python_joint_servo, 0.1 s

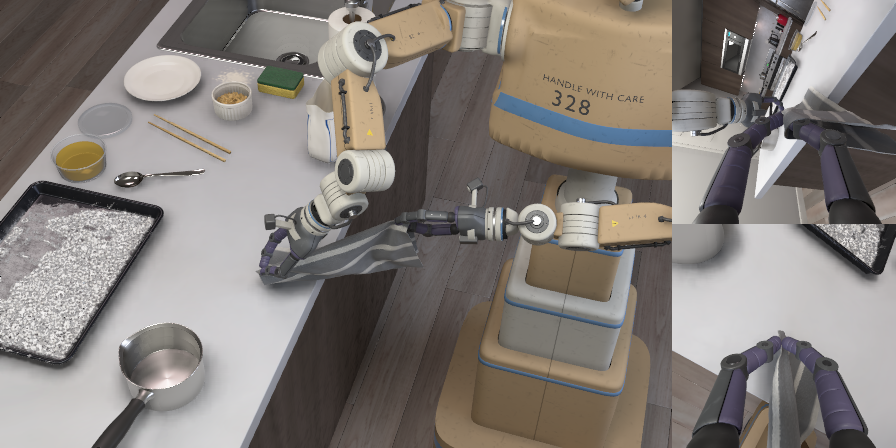R joints 110 32 -140 80 -74 -9 -77, 468 -528 982, 13 -60 -79, -86 -46 21, 0, tips 0 -10 148, 0 5 148. L joints 55 -13 -87 68 -5 -2 79, 346 -306 1039, 14 -98 -14, -44 7 -90, 0, tips 0 8 147, 0 -6 147. Torso joints 554. Camera 1513 -11 2239, -66 -24 -71, -32 95 -2
right.servo_j([1.914, 0.553, -2.449, 1.392, -1.296, -0.158, -1.336])
right.gripper.move(0.000)
right.move_thumb(0.000, -0.010, 0.148)
right.move_index(0.000, 0.005, 0.148)
left.servo_j([0.961, -0.225, -1.517, 1.190, -0.080, -0.035, 1.372])
left.gripper.move(0.000)
left.move_thumb(0.000, 0.008, 0.147)
left.move_index(0.000, -0.006, 0.147)
torso.move(0.554)

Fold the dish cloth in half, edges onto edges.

right.servo_j([1.759, 0.429, -2.395, 1.148, -1.296, -0.149, -1.416])
right.move_thumb(0.000, 0.027, 0.123)
right.move_index(0.000, -0.042, 0.108)
left.servo_j([0.948, -0.224, -1.476, 1.122, -0.139, 0.005, 1.465])
left.move_thumb(0.000, -0.027, 0.123)
left.move_index(0.000, 0.040, 0.108)
